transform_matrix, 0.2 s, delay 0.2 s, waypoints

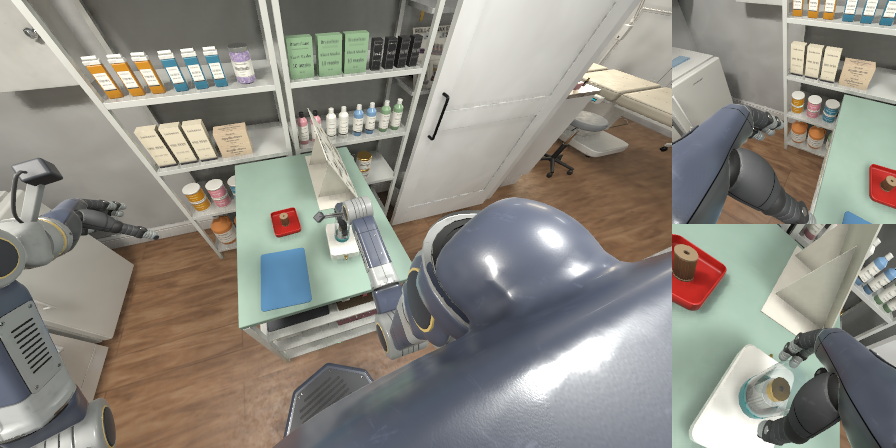R 485 -359 113, 0 0 -100, 90 -43 0, 73, tips 15 3 125, 24 90 125, 6 91 125, -10 40 64, -22 40 58. L 560 114 411, 24 -54 -81, -94 -35 -4, 96, tips 15 12 123, 21 -106 124, 4 -106 125, -13 -107 122, -28 -104 102. Base. Head -36 52. Camera 94 -45 760, 50 -37 -79, -59 -81 0
right matrix: 0.428 0.904 -0.004 0.485 0.904 -0.428 -0.001 -0.359 -0.003 -0.003 -1.000 0.113; gripper: 0.073; thumb: 0.015 0.003 0.125; index: 0.024 0.090 0.125; middle: 0.006 0.091 0.125; ring: -0.010 0.040 0.064; little: -0.022 0.040 0.058
left matrix: 0.265 -0.935 0.236 0.560 -0.767 -0.352 -0.536 0.114 0.584 -0.039 -0.811 0.411; gripper: 0.096; thumb: 0.015 0.012 0.123; index: 0.021 -0.106 0.124; middle: 0.004 -0.106 0.125; ring: -0.013 -0.107 0.122; little: -0.028 -0.104 0.102
base: 0.000 0.000 0.000
head: -0.634 0.902

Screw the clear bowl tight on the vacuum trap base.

right matrix: -0.382 0.924 -0.008 0.484 0.924 0.382 0.001 -0.360 0.004 -0.007 -1.000 0.112; gripper: 0.072; ring: -0.010 0.040 0.066; little: -0.021 0.039 0.060
left matrix: 0.265 -0.935 0.236 0.560 -0.767 -0.353 -0.535 0.114 0.584 -0.040 -0.811 0.411
base: 0.000 0.000 0.001
head: -0.633 0.884
